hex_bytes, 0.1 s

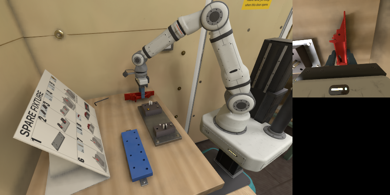R -37 442 745, 1 100 0, -30 0 95, 34. Camera 473, -1 53 85, 100 2 0

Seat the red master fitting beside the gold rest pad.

80E7E874A800800800C9F
